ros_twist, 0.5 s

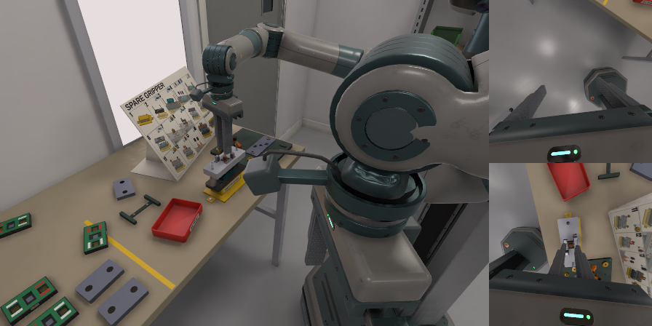R 609 -116 156, 0 -1 -100, 63 -77 0, 22. L 462 429 276, 0 0 -100, 0 -100 0, 128. Base. Camera 563 588 604, -2 -81 -59, -100 3 -1

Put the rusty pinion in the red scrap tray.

right_twist: {linear: {x: 0.002, y: 0.000, z: -0.047}, angular: {x: 0.00, y: 0.00, z: 0.00}}
right_gripper: {position: 0.022}
left_twist: {linear: {x: 0.000, y: 0.000, z: 0.000}, angular: {x: 0.00, y: 0.00, z: 0.00}}
left_gripper: {position: 0.128}
cmd_vel: {linear: {x: 0.000, y: 0.000}, angular: {z: 0.000}}
